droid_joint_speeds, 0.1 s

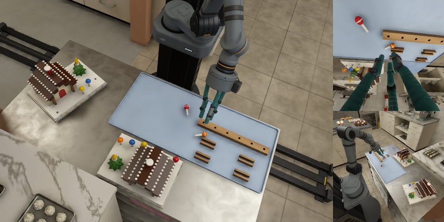R joints -66 30 7 123 -38 33 2, 482 312 108, 47 4 -88, -67 66 -32, 28. Torso joints 654. Base. Camera 1060 332 1008, -50 -16 -85, -43 90 8

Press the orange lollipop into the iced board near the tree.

[-0.20, 0.14, 0.12, -0.02, -0.14, -0.10, 0.59, 0.78, 0.000, 0.000, 0.000, 0.00]
